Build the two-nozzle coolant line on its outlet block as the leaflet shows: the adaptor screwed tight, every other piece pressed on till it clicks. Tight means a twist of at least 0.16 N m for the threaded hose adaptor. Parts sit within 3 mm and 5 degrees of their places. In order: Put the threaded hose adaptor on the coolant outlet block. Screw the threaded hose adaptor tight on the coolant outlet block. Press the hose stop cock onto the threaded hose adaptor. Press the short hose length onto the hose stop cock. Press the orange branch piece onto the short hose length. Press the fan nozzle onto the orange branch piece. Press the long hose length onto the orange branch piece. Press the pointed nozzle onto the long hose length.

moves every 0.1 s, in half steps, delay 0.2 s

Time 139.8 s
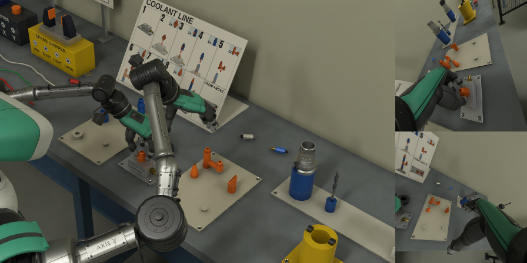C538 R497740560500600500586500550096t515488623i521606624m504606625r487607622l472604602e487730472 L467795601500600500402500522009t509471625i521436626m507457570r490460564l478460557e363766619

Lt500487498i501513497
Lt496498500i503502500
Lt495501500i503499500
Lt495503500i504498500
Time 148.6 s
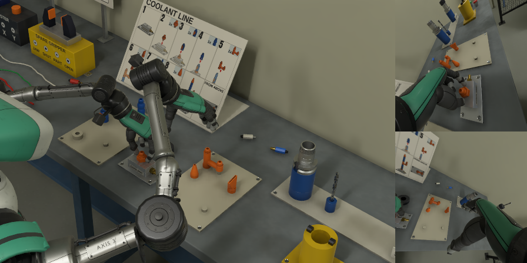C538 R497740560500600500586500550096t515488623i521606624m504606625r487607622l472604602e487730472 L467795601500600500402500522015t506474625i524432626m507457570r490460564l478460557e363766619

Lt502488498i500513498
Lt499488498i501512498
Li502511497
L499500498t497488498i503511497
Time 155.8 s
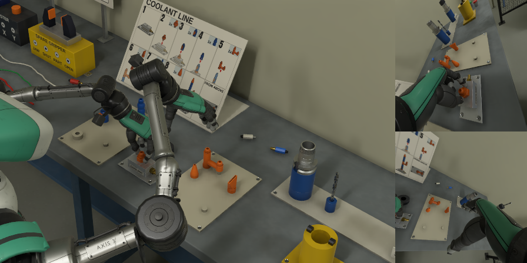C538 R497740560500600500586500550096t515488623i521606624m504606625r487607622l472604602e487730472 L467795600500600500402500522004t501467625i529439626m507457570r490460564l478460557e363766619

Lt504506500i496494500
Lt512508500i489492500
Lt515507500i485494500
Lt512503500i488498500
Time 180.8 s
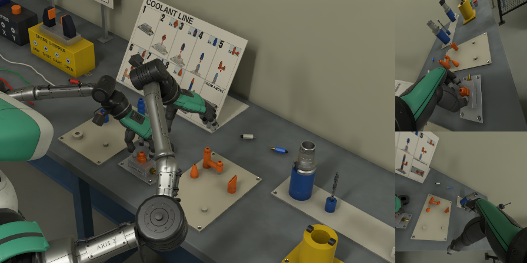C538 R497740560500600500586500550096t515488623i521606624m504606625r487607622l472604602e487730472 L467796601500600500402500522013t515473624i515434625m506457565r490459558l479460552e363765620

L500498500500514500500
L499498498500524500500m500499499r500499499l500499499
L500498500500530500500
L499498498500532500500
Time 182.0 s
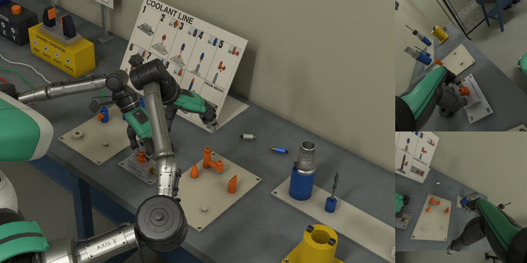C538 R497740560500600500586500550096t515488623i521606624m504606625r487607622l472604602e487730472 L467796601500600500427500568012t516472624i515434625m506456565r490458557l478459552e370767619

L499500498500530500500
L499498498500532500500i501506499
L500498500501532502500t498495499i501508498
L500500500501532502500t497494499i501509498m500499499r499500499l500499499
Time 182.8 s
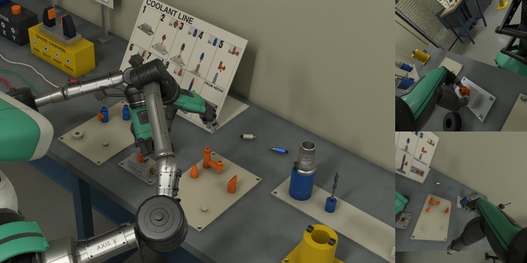C538 R497740560500600500586500550096t515488623i521606624m504606625r487607622l472604602e487730472 L468796601500600500465500594013t518472624i515434625m506455564r490458557l478458552e382768616

Lt494490497m500500499
L497498500500500500500
hold
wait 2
Lt493491498i503514497
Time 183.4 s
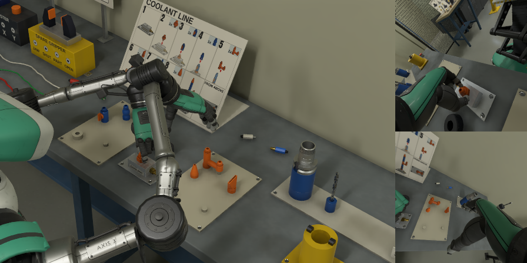C538 R497740560500600500586500550096t515488623i521606624m504606625r487607622l472604602e487730472 L467796601500600500469500595013t518472624i515433625m506455562r490457556l478459551e384768616

L499498498500500500500t494493498i502511497
Lt498497499i501504499
Lt501500500i500499500
Lt500501500i500499500
Lt500502500i500498500
L500500500t499502500i500498500
Lt499504500i500496500
Lt500503500
Lt499504500m500501505r500502503l500500503
Lt498503500m500501506r500501503l500501503
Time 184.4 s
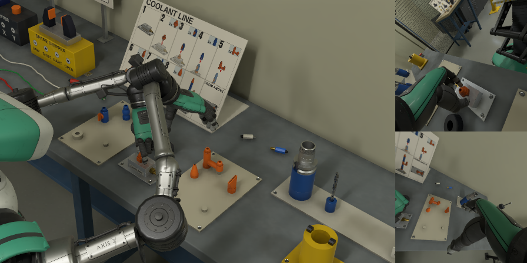C538 R497740560500600500586500550096t515488623i521606624m504606625r487607622l472604602e487730472 L467796601500600500470500595020t518476624i514428625m506455562r490457556l478459551e384768616

Lm500499507r500502506l501502506
Li500499500m500500506
Lm500500505l500500503
Lt499501500r500500502l500500502
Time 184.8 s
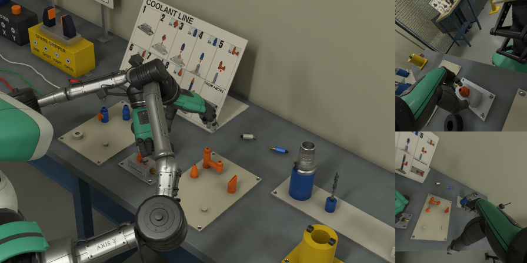C538 R497740560500600500586500550096t515488623i521606624m504606625r487607622l472604602e487730472 L467796601500600500470500595023t516479624i515427625m506456569r490459561l478460556e384768616

Lm500500502r500500502
hold
L500498500500498500500r500500502l501500501
L499498498500484500500
L499500498500468500500
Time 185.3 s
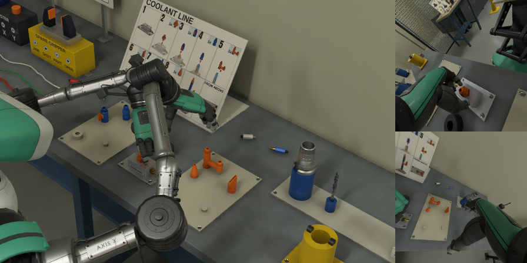C538 R497740560500600500586500550096t515488623i521606624m504606625r487607622l472604602e487730472 L467796601500600500470500595024t515480624i515426625m506456574r490459564l478461559e384768616

L497500500500460500500
L498498501500458500500
L500498500500456500500
L500500500500456500500
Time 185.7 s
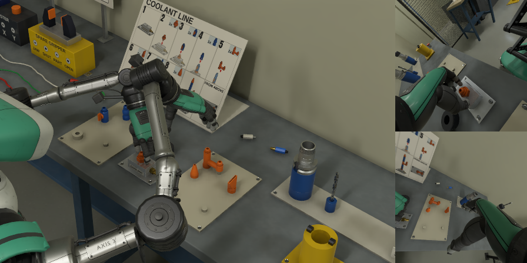C538 R497740560500600500586500550096t515488623i521606624m504606625r487607622l472604602e487730472 L467796601500600500449500586024t515480624i515426625m506456574r490459566l479461559e379769617

L499500498499458498500
L499500498500458497500
L499498498502460499500
L500498500500474500500
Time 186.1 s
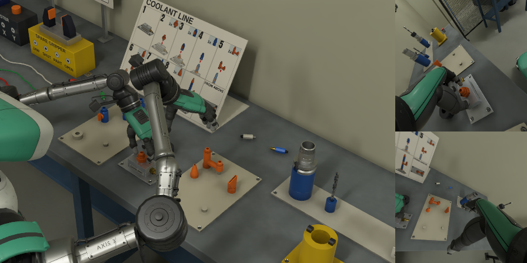C538 R497740560500600500586500550096t515488623i521606624m504606625r487607622l472604602e487730472 L467796601500600500425500566024t515480624i515426625m506456574r490459566l479461559e371769618

hold
hold
L500500500500500500500
hold
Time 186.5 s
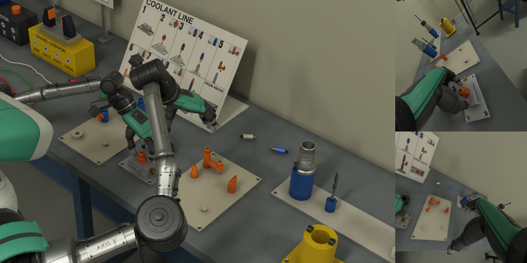C538 R497740560500600500586500550096t515488623i521606624m504606625r487607622l472604602e487730472 L467796601500600500415500553024t515480624i515426625m506456574r490459566l479461559e367768619

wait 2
Lt500496500i501505500
L502498499
Lt500496500i500505500
Lt500497500i500505500
L499500498t500497500i500505500
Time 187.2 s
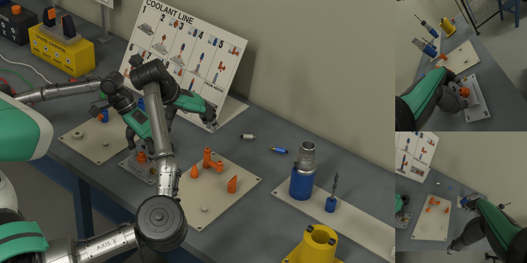C538 R497740560500600500586500550096t515488623i521606624m504606625r487607622l472604602e487730472 L467796601500600500415500553019t515477624i515429625m506456574r490459566l479461559e368768619

Lt500497500i500505500
Lt500497500i500505500
Lt500498500i500503499
Lt501494499i501508498m500500498r500500499l500500498
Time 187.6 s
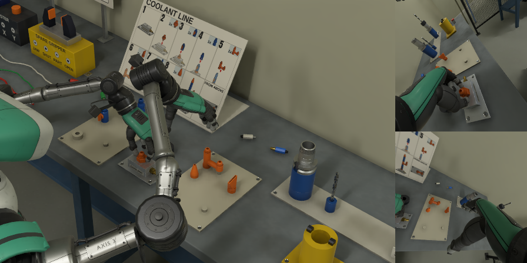C538 R497740560500600500586500550096t515488623i521606624m504606625r487607622l472604602e487730472 L467795600500600500415500553014t515474624i515435626m506456574r490459566l479461559e368768619

Lt501489497i502512496m500500497r500500497
Lt501488497i502512496m500500497l500500497
Lt501487497i502513496m500500497r500500497
Lm500500497r500500497l501500498
Lm500500497l501499498
Lm500500497r500500497l500499498
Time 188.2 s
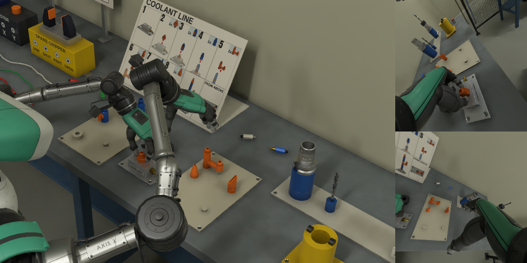C538 R497740560500600500586500550096t515488623i521606624m504606625r487607622l472604602e487730472 L467796600500600500415500553012t515473624i516436625m507456570r490459563l479460556e368768619

hold
Lm500500497r499499497l500500498
hold
Lm500500497r500499498l500499498
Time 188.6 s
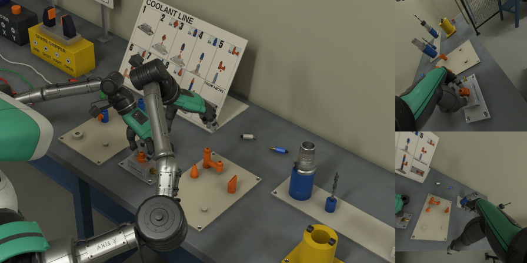C538 R497740560500600500586500550096t515488623i521606624m504606625r487607622l472604602e487730472 L467796600500600500415500553012t515473624i516436625m507456566r490459559l479460554e368768619

hold
hold
Lm500499499r499499499l500499499
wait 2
L500498500500504500500
L500498500500512500500
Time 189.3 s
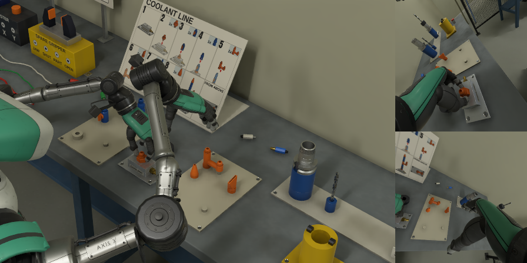C538 R497740560500600500586500550096t515488623i521606624m504606625r487607622l472604602e487730472 L467796600500600500415500553012t515473624i516436625m507455563r490458556l478458551e368768619

L500500500500520500500
L500500500500522500500
L497498500500522500500
L499498498500522500500
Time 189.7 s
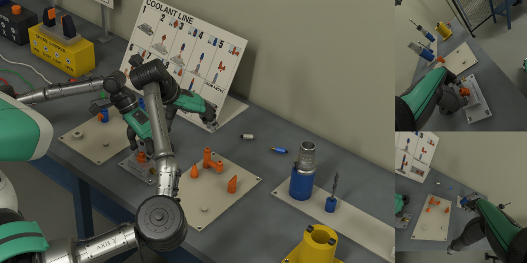C538 R497740560500600500586500550096t515488623i521606624m504606625r487607622l472604602e487730472 L468796601500600500422500563012t517472624i515436625m507455563r490458556l478458551e370769618

L499500498500522500500t498489497i502514496r500499500
L500500500500522500500
L500500500500522500500
L500500500500522500500t495489497
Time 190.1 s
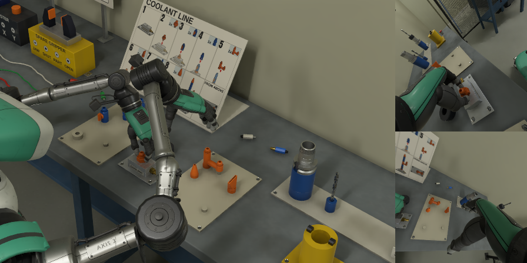C538 R497740560500600500586500550096t515488623i521606624m504606625r487607622l472604602e487730472 L467796600500600500433500574011t518472624i515436625m507455563r490457556l478458551e374769618

L499500498500524500500
L499498498500524500500
L500500500500520500500
L500500500500514500500
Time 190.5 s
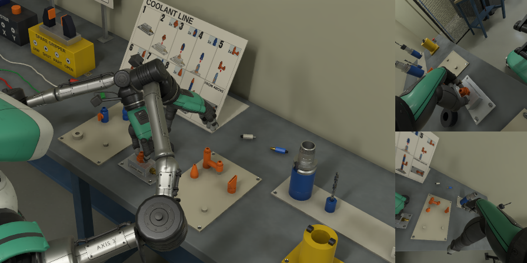C538 R497740560500600500586500550096t515488623i521606624m504606625r487607622l472604602e487730472 L467796600501600500444500583011t519472624i515436625m507455563r490457556l478458551e376770617

L498500501500510500500t493489497
L500500500500508500500
L500500500500508500500
L499500498500508500500t492490497
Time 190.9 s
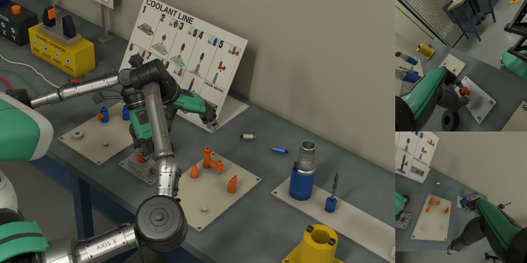C538 R497740560500600500586500550096t515488623i521606624m504606625r487607622l472604602e487730472 L468796601501600500453501588011t519472624i515436625m507455563r490457556l478458551e380770616

L500500500500498500500
hold
hold
hold
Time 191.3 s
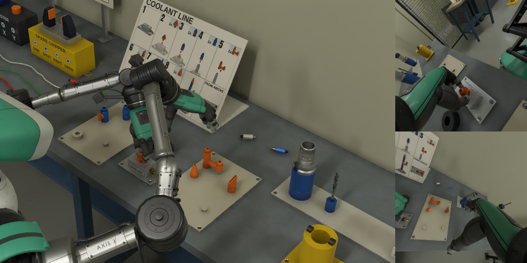C538 R497740560500600500586500550096t515488623i521606624m504606625r487607622l472604602e487730472 L468796600501600500453501588011t519472624i515436625m507455563r490457556l478458551e380770616

hold
Lt493492498i502511497
Lt498497499i501504499
Lt500501500i500499500
Lt500501500i500499500
Lt500502500i500498500
Lt499502500i500498500
Lt499506500i500494500m500501502r500501501l500501501
Lt498505500i500493500m500501506r500500503l500500503
Lt497504500i500495500m500502507r500501504l500501504
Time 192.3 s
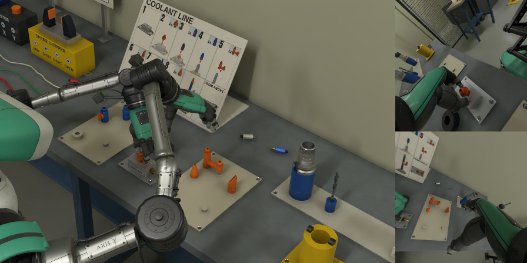C538 R497740560500600500586500550096t515488623i521606624m504606625r487607622l472604602e487730472 L468796601501600500453501588016t519475624i515433625m507455563r490457556l478458551e380770616

Lm500501507r500501503l501502505
Lm499500506r500503504
Lr500502504
Lr500502503l500500502
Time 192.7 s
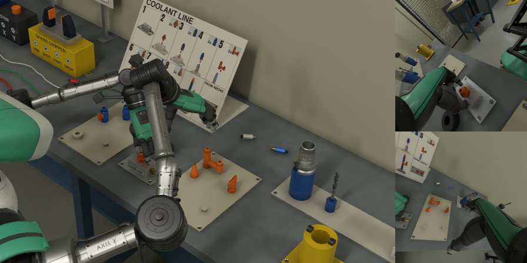C538 R497740560500600500586500550096t515488623i521606624m504606625r487607622l472604602e487730472 L468796601501600500453501588023t516480624i515427625m506457572r490459561l478460557e380770616

Lr500500502
Lr500500502
Ll501500501
Li500501500r500499501l501501501
L499498498500492500500r500499501
L497498500500484500500
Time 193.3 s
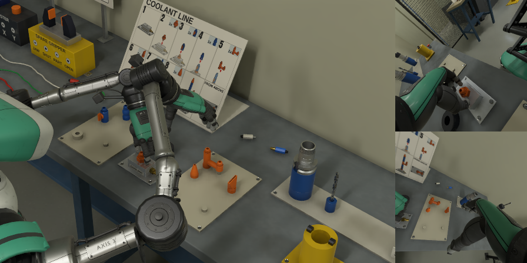C538 R497740560500600500586500550096t515488623i521606624m504606625r487607622l472604602e487730472 L468796601501600500453501588023t516480624i515426625m506457574r490460565l479460559e380770616

L498500501500474500500t500495499i501505499r500500499
L497502500500468500500t499498500i500502500r500500501
L499502498500470500500t500497500i500504500r500500499
L499502498501476502500t500492499i500509499m500500498r500500498l500499498
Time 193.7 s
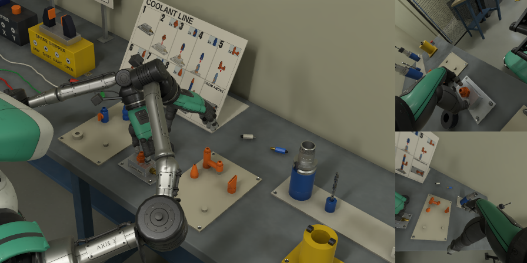C538 R497740560500600500586500550096t515488623i521606624m504606625r487607622l472604602e487730472 L467796601500600500441500581020t516478624i516429625m506457574r490460566l479461559e375770617

Lt500501500i499500500m500500501r500500501l500500501
L500500500500496500500r500500501l500500501
hold
Lt500495500i500504500
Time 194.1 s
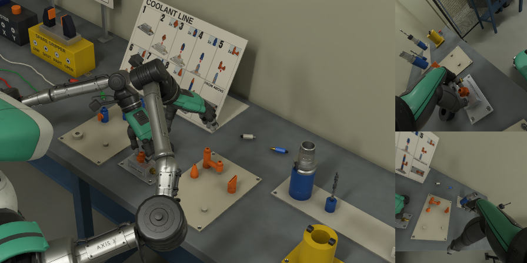C538 R497740560500600500586500550096t515488623i521606624m504606625r487607622l472604602e487730472 L467796600500600500431500572013t515473624i515433625m506457573r490460565l479461559e373770618

Lt500489500i501509500
Lt500496500i501505499
Lt501486496i502515495m500500498r500500498l500500498
Lt503472489i504528488m500500497r500500497l501500497
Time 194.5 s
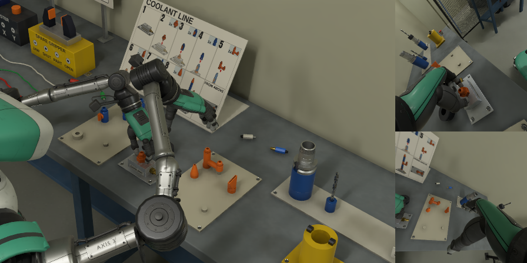C538 R497740560500600500586500550096t515488623i521606624m504606625r487607622l472604602e487730472 L467796601500600500430500572012t515472624i515434626m506457574r490460566l479461560e373770618

Lt504464484i506534483m500500497r500500497
Li503534483m500500497r500500497l501499497
Lm500500497r500500497
Lt505466484m500500497r500500497l500500498
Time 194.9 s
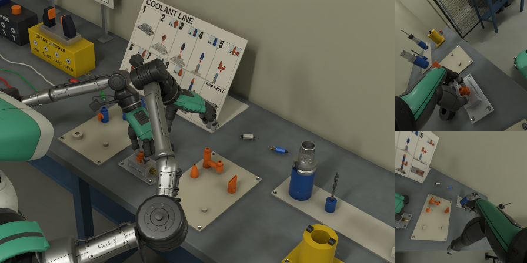C538 R497740561500600500586500550096t515488623i521606624m504606625r487607622l472604602e487730472 L468796601500600500430500572009t517470624i523436625m506457572r490460563l479461557e373770618

Lt507466484m500500497r500500497l500500498
hold
Li506533484m500500497r500499497l500499498
hold
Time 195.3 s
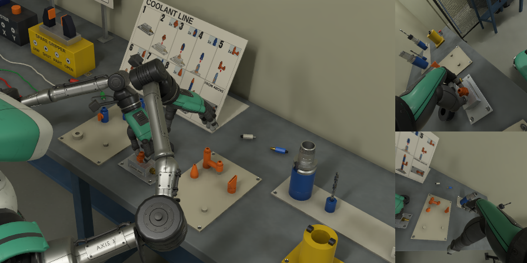C538 R497740560500600500586500550096t515488623i521606624m504606625r487607622l472604602e487730472 L467796600500600500431500572009t513470624i516436624m506457568r490460560l479460554e373770618

L501496502500500500500m500500497l500499498
L501496502500504500500
L501498502500506500500t508466484m500499498r500499499l500499499
L501496502500506500500
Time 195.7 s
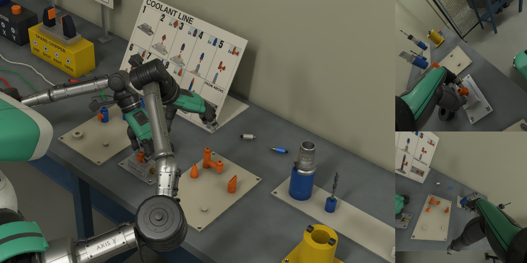C538 R497740560500600500586500550096t515488623i521606624m504606625r487607622l472604602e487730472 L467796600500600500431500572009t514470623i516436625m506457565r490459557l478459552e373770618

L503496500500506500500
L502498499499506498500m500499500r499499499
L502498499499506498500
L502498499500508500500
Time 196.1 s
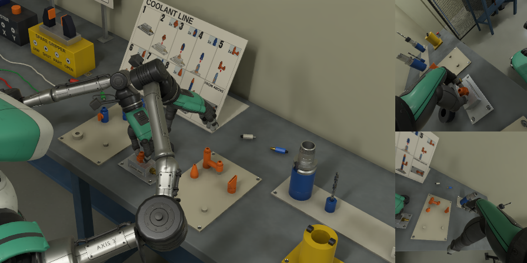C538 R497740560500600500586500550096t515488623i521606624m504606625r487607622l472604602e487730472 L467796600499600500434500576009t515470624i516436625m506456563r490458556l478458551e374770617

L502498499500508500500
L500498500500506500500
L500498500500506500500
L500498500502506499500
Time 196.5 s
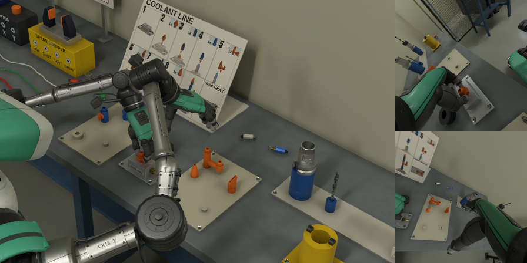C538 R497740561500600500586500550096t515488623i521606624m504606625r487607622l472604602e487730472 L467796600500600500439500579010t516470624i515436624m506455563r490458556l478458551e375770617

L500498500502508499500
L500498500500508500500
L499498498500506500500
L499498498500506500500t503466484r500499500
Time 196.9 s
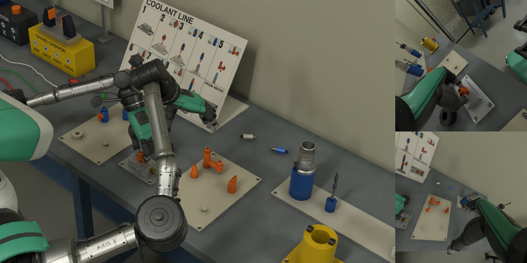C538 R497740560500600500586500550096t515488623i521606624m504606625r487607622l472604602e487730472 L467796601500600500443500583010t517470624i515436625m506455563r490458556l478458551e377770617

L499498498500508500500
L499498498500508500500
L499498498500506500500
L499498498500506500500
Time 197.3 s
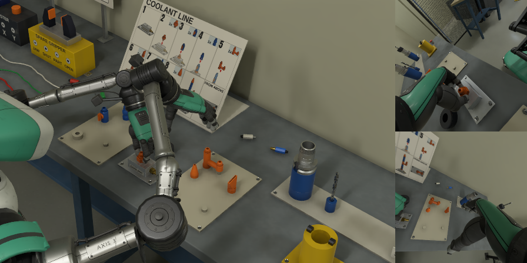C538 R497740561500600500586500550096t515488623i521606624m504606625r487607622l472604602e487730472 L467796601500600500448500585010t518470623i515436625m506455563r490457556l478458551e378770617

L500498497500508500500t501466485
L499498498500508500500
L499498498500508500500
L499498498500508500500
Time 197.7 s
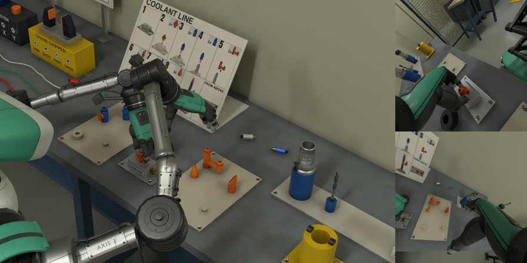C538 R497740561500600500586500550096t515488623i521606624m504606625r487607622l472604602e487730472 L467796601500600500451500587010t519470624i515436625m506455563r490457556l478458551e379770616

L497498497500506500500
L497498497500504500500t499466484
L497498497500504500500
L497498497500504500500
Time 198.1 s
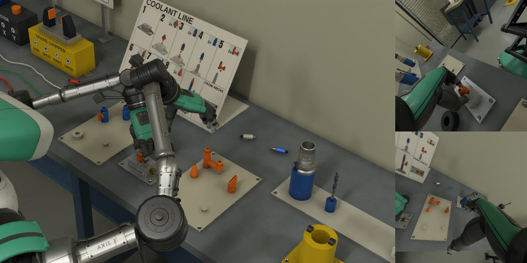C538 R497740561500600500586500550096t515488623i521606624m504606625r487607622l472604602e487730472 L467796601500600500455500589010t519470624i515436625m506455563r490457556l478458551e380770616

L497498497500504500500t498466484
L497498497500504500500
L497498497500504500500
L497498497500504500500
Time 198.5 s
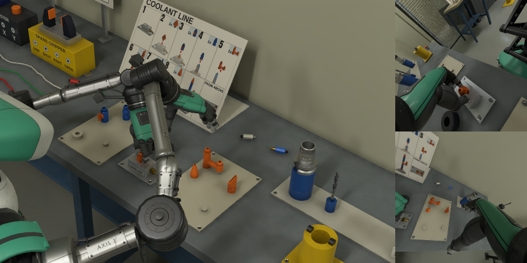C538 R497740561500600500586500550096t515488623i521606624m504606625r487607622l472604602e487730472 L467796601500600500457500590010t519470623i515436625m506455563r490457556l478458551e381770616

L499498498500500500500t497467484i507534483
hold
hold
Lt496467485
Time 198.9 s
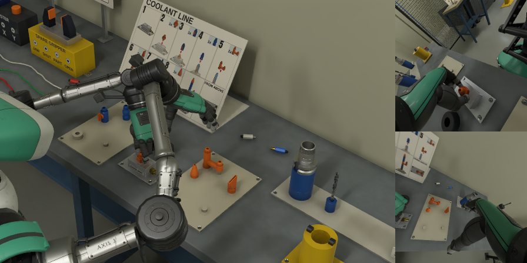C538 R497740561500600500586500550096t515488623i521606624m504606625r487607622l472604602e487730472 L467796601500600500458500591010t519470623i515436625m506455563r490457556l478458551e381770616

hold
hold
hold
Lt495467485i507535483
hold
hold
hold
hold
Lt494467484i507535482
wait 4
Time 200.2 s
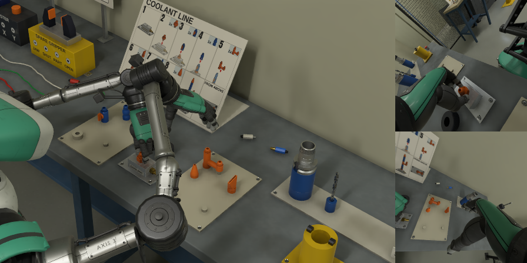C538 R497740561500600500586500550096t515488623i521606624m504606625r487607622l472604602e487730472 L467796601500600500457500590010t518470623i515436625m506455563r490457556l478458551e381770616

hold
Lt493467485
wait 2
Lt496482494i504519493
Lt501500500i500501500
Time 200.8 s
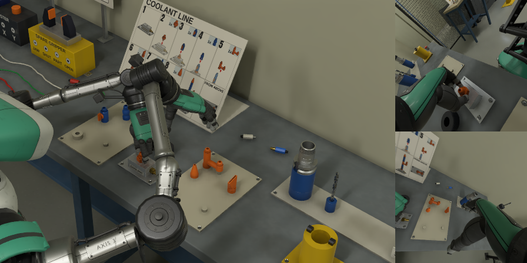C538 R497740561500600500586500550096t515488623i521606624m504606625r487607622l472604602e487730472 L467796601500600500457500590010t517470623i515436625m506455563r490457556l478458551e381770616

Lt501501500i500499500
Lt500501500i500499500
Lt499501500i500498500
Lt499502500i500498500
Lt498510500i500491500m500501504r500502503l501502502
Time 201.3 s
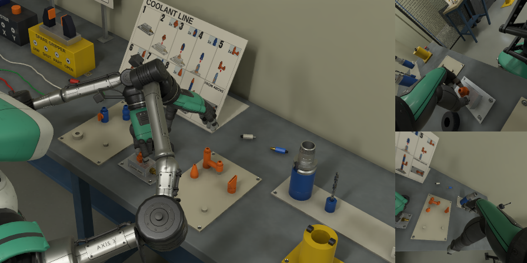C538 R497740560500600500586500550096t515488623i521606624m504606625r487607622l472604602e487730472 L467796600500600500458500591014t519473624i515433625m506455563r490457556l478458551e381770616

Lt497510500i500492500m500500506r500503504l500501502
Lt498506500i500495500m500500506r500502506l500502505
Lt498501500m500500506l500500504
Lm500501505l501501502
Lm500501504r500500502l501500502
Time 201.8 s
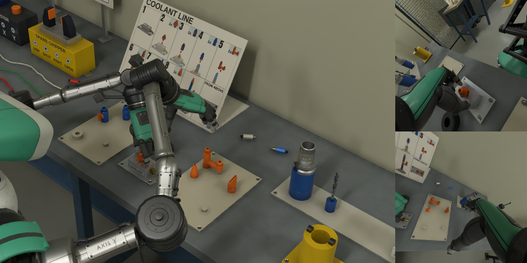C538 R497740560500600500586500550096t515488623i521606624m504606625r487607622l472604602e487730472 L467796600500600500458500591027t516482624i515425625m506455568r490460560l478460554e381770616

Lr500500502
Lr500500502l500500502
Lr500500502l500500502
L500498500
L500494500r500500501
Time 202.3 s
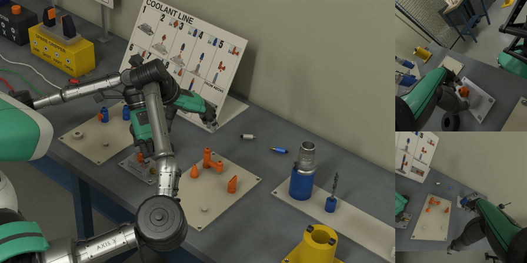C538 R497740560500600500586500550096t515488623i521606624m504606625r487607622l472604602e487730472 L467796600500600500458500591026t515481624i515425625m506457574r490460565l478460559e381770616

L499486498
L499480498
L500474500
L500468500
L500464500500498500500
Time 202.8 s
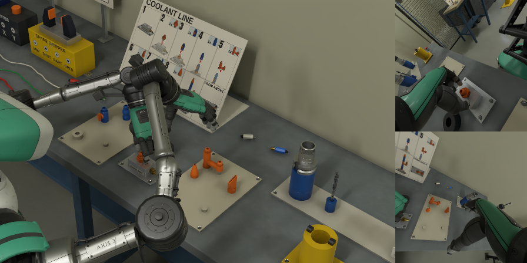C538 R497740560500600500586500550096t515488623i521606624m504606625r487607622l472604602e487730472 L467794600500600500458500591026t515481624i515425625m506457574r490460566l478460559e381770616

L498458501500494500500
L493456511500490500500
L484458524500488500500
L475466539500486500500
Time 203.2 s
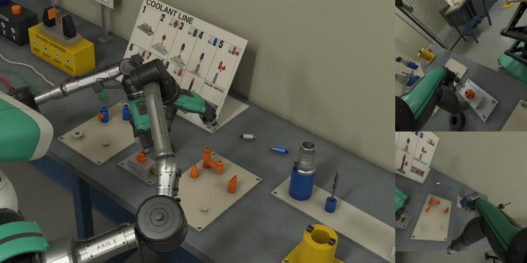C538 R497740560500600500586500550096t515488623i521606624m504606625r487607622l472604602e487730472 L467787601500600500456500590026t515481624i515425625m506457574r490460566l478460559e383767616

L470476551500484500500
L464486564500482500500
L458490569500482500500
L455492571500482500500e456484510
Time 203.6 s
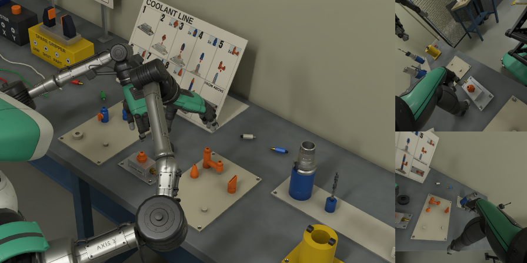C538 R497740560500600500586500550096t515488623i521606624m504606625r487607622l472604602e487730472 L462779610501600500446500584026t515481624i515425625m506457574r490460566l478460559e376764619

L455492571501482502500e457482507
L457494573501482502500
L455498571500480500500
L455502571500480500500
